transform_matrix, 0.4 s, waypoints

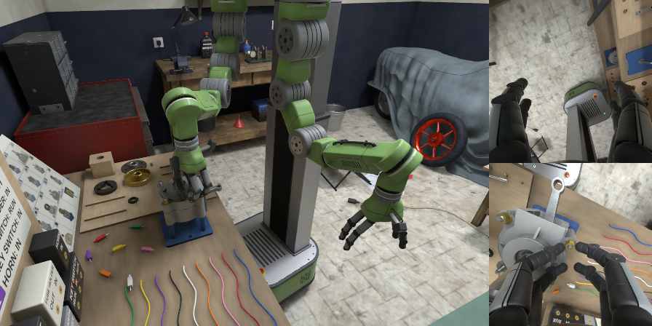R 470 228 162, -1 0 -100, -25 97 0, 15, tips 18 -15 146, 18 15 147, -18 13 145, -18 -13 146. L 114 573 70, 0 0 -100, 85 -53 0, 126, tips 18 74 147, 18 -74 147, -18 -74 147, -18 74 147. Base. Camera 693 832 645, -47 -71 -52, -83 55 -1
right matrix: -0.969 -0.247 -0.005 0.470 -0.247 0.969 0.002 0.228 0.005 0.003 -1.000 0.162; gripper: 0.015; thumb: 0.018 -0.015 0.146; index: 0.018 0.015 0.147; middle: -0.018 0.013 0.145; ring: -0.018 -0.013 0.146
left matrix: 0.525 0.851 0.002 0.114 0.851 -0.525 0.003 0.573 0.004 0.001 -1.000 0.070; gripper: 0.126; thumb: 0.018 0.074 0.147; index: 0.018 -0.074 0.147; middle: -0.018 -0.074 0.147; ring: -0.018 0.074 0.147
base: 0.000 0.000 0.000

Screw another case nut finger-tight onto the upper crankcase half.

right matrix: -0.862 -0.507 -0.006 0.468 -0.507 0.862 -0.001 0.233 0.006 0.002 -1.000 0.161; thumb: 0.018 -0.015 0.147; index: 0.018 0.016 0.147; middle: -0.018 0.015 0.146; ring: -0.018 -0.015 0.146
left matrix: 0.525 0.851 0.002 0.114 0.851 -0.525 0.002 0.573 0.003 0.001 -1.000 0.070
